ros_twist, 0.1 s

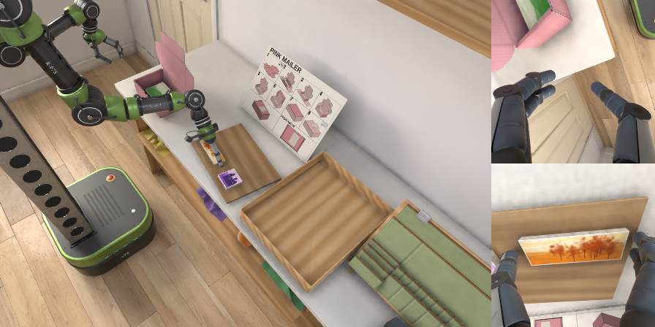R 481 -423 25, 12 -2 -99, 18 98 0, 126, tips 0 -86 139, 12 85 140, -12 85 140. L 408 221 124, 38 -31 -87, -74 46 -49, 49, tips 0 34 145, 12 -33 147, -12 -33 147. Base. Camera 9 -1153 1089, 40 45 -80, 77 -63 4

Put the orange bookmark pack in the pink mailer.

right_twist: {linear: {x: 0.000, y: 0.000, z: 0.000}, angular: {x: 0.00, y: 0.00, z: 0.00}}
right_gripper: {position: 0.126}
right_thumb: {thumb_x: 0.000, thumb_y: 0.045, thumb_z: 0.037}
right_index: {index_x: 0.000, index_y: -0.045, index_z: 0.025}
right_middle: {middle_x: 0.000, middle_y: -0.035, middle_z: 0.026}
left_twist: {linear: {x: 0.000, y: 0.000, z: 0.000}, angular: {x: 0.00, y: 0.00, z: 0.00}}
left_gripper: {position: 0.049}
left_thumb: {thumb_x: 0.000, thumb_y: 0.000, thumb_z: 0.000}
left_index: {index_x: 0.000, index_y: 0.000, index_z: 0.000}
left_middle: {middle_x: 0.000, middle_y: 0.000, middle_z: 0.000}
cmd_vel: {linear: {x: 0.000, y: 0.000}, angular: {z: 0.00}}
